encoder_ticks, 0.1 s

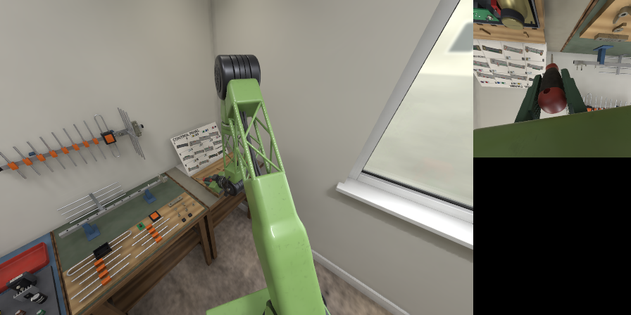R joints -2 41 143 149 69 -21, 741 140 123, 75 50 -42, -64 71 -29, 33. Torso joints 615. Base. Camera 25 170 760, 79 -23 -56, -28 -96 0
2025,2519,3678,3746,2832,1808,33,615,0,0,2048

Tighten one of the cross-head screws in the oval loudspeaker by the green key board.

2027,2468,3653,3726,2696,1777,1,615,0,0,2048
